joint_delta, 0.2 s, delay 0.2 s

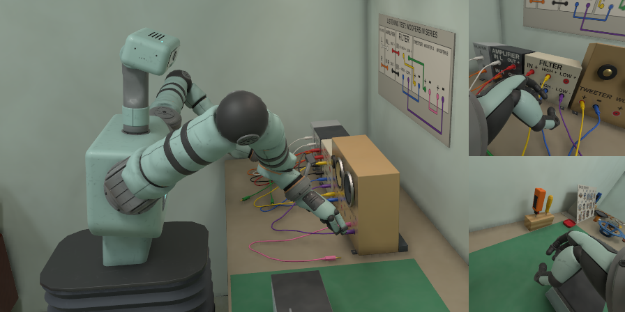R joints 128 58 -122 128 -141 87 -33, 493 -178 995, 38 25 -89, 45 -89 -6, 12, tips 14 23 90, 14 56 92, 5 37 62. L joints 82 107 -122 117 -53 -34 -129, 460 429 916, 55 -61 -56, -77 -63 -6, 12, tips 14 -22 90, 14 -56 92, 5 -37 63. Torso joints 228. Base. Camera 288 -1239 1562, -1 94 -33, 100 -2 -9

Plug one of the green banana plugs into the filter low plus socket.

R500500500500500500500501t500500500i500500500m500500500 L457505514401001483907501t500500500i499500500m500501500 B500500500
